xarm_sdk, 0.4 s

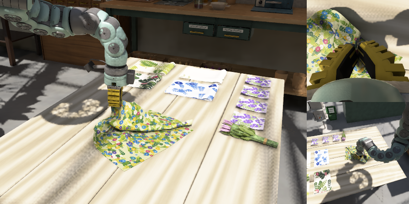R 461 43 95, -3 8 -100, 44 90 5, 2. Camera 233 -797 513, 35 83 -44, 92 -39 2
arm.set_servo_cartesian([461.3, 42.9, 95.1, 176.9, -3.6, 154.0])
arm.set_gripper_position(15)

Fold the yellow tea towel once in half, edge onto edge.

arm.set_servo_cartesian([448.4, -12.6, 115.2, 171.4, -5.6, 169.3])
arm.set_gripper_position(38)
